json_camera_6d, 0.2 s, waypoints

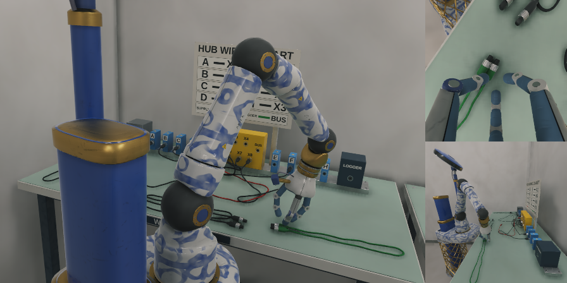R 213 219 1032, -31 89 34, 19 -29 94, 29, tips 0 -22 146, 19 11 147, -19 11 146. Base. Camera 545, 6 -95 -31
{"arm": {"position": [0.213, 0.219, 1.032], "rotation": [-0.930, -0.357, 0.083, 0.194, -0.289, 0.938], "gripper": 0.029, "thumb": [0.000, -0.022, 0.146], "index": [0.019, 0.011, 0.147], "middle": [-0.019, 0.011, 0.146]}, "base": [0.000, 0.000, 0.000]}

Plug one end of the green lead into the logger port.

{"arm": {"position": [0.212, 0.228, 1.034], "rotation": [-0.931, -0.356, 0.084, 0.196, -0.291, 0.937], "gripper": 0.029, "thumb": [0.000, -0.023, 0.146], "index": [0.019, 0.011, 0.147], "middle": [-0.019, 0.011, 0.146]}, "base": [0.000, 0.000, 0.000]}
